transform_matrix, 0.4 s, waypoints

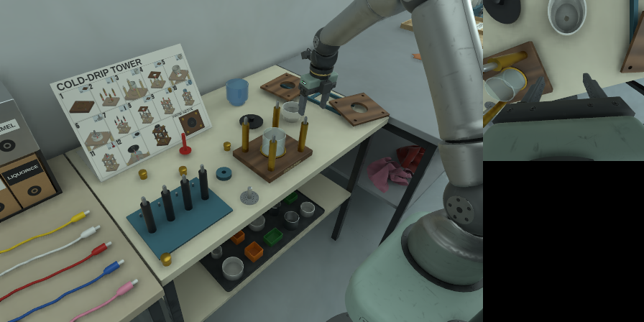R 566 -210 119, 5 0 -100, -21 -98 -1, 77. Base. Camera 30 561 690, 57 -49 -66, -65 -76 1
matrix: 0.977 -0.206 0.051 0.566 -0.206 -0.978 -0.003 -0.210 0.050 -0.008 -0.999 0.119; gripper: 0.077
base: 0.000 0.000 0.000

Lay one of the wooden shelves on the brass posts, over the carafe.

matrix: 0.968 -0.235 0.092 0.554 -0.237 -0.972 0.003 -0.361 0.089 -0.025 -0.996 0.106
